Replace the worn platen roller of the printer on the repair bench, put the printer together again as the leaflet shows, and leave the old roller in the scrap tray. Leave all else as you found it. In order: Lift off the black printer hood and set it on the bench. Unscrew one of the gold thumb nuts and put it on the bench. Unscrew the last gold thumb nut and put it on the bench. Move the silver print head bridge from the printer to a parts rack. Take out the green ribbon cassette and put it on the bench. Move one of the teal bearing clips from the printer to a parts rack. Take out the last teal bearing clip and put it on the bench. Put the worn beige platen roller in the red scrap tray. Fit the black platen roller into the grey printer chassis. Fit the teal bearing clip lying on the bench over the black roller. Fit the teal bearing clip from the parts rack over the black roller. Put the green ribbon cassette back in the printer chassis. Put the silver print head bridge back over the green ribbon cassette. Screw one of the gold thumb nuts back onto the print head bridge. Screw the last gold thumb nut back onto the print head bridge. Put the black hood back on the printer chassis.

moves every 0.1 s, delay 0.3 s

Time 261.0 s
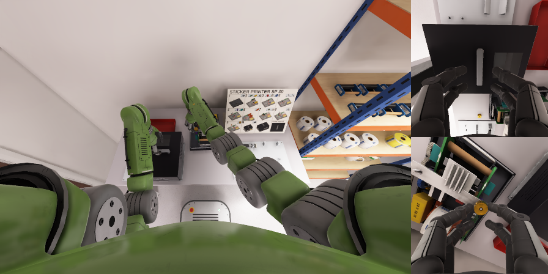C561 R482679368501600500420500440024t519482646i518522647m482518647r482482646e519614300 L436662325499600499499501600046t518531647i518469646m482469647r482531646e449620251 E500560

Ri500493498
hold
R502499499i500492498
R501499498
R500498498501499499500i500491498
R500498498
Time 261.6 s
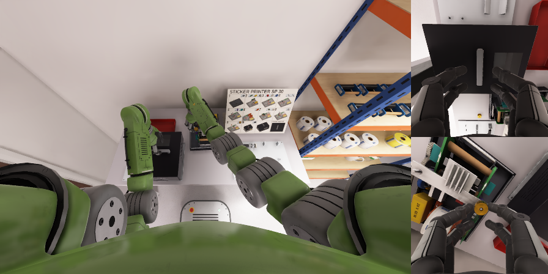C561 R482679368501600499420500440024t519482646i518522647m482518647r482482646e519614300 L436662325499600499499501600046t518531647i518469646m482469647r482531646e449620251 E500560

hold
hold
Ri500493497
hold
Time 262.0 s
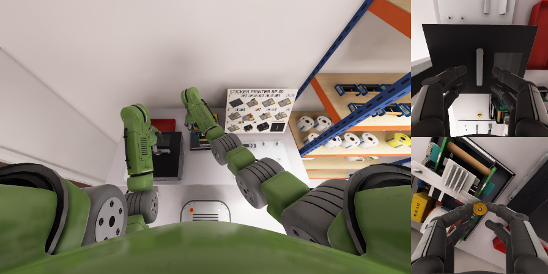C561 R482679368502600500420502439022t519482646i518520647m482518647r482482646e519615299 L436662325499600499499501600046t518531647i518469646m482469647r482531646e449620251 E500560

hold
R501499499
R500499498
Ri500493498
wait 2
Rt500499500i500499500m500495500r500505500
Ri500501500
Rm500495500
